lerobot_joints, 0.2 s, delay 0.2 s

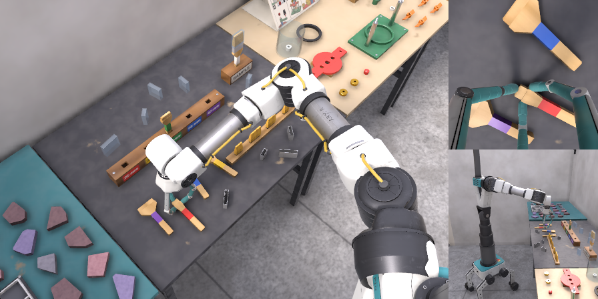R joints 70 67 -90 111 74 -75 -94, 504 -374 13, -1 0 -100, -77 64 0, 23, tips 0 -16 199, 16 9 199, -17 9 199. Torso joints 368. Base. Camera 307 160 1188, 5 -53 -84, -100 -10 0
{"j1.pos": 69.8, "j2.pos": 67.0, "j3.pos": -89.8, "j4.pos": 110.7, "j5.pos": 74.3, "j6.pos": -75.1, "j7.pos": -94.3, "grip.pos": 13, "thumb_x.pos": 0.0, "thumb_y.pos": -15.7, "thumb_z.pos": 198.6, "index_x.pos": 16.3, "index_y.pos": 8.6, "index_z.pos": 199.2, "middle_x.pos": -17.2, "middle_y.pos": 8.9, "middle_z.pos": 199.1, "t1.pos": 367.8, "forward.pos": 0.0, "left.pos": 0.0, "turn_left.pos": 0.0}

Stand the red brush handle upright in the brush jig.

{"j1.pos": 73.6, "j2.pos": 69.8, "j3.pos": -90.6, "j4.pos": 119.6, "j5.pos": 63.3, "j6.pos": -78.9, "j7.pos": -86.4, "grip.pos": 5, "thumb_x.pos": 0.0, "thumb_y.pos": -9.8, "thumb_z.pos": 196.8, "index_x.pos": 6.9, "index_y.pos": 4.6, "index_z.pos": 196.3, "middle_x.pos": -6.6, "middle_y.pos": 3.8, "middle_z.pos": 195.9, "t1.pos": 368.8, "forward.pos": -0.1, "left.pos": -0.1, "turn_left.pos": 0.0}
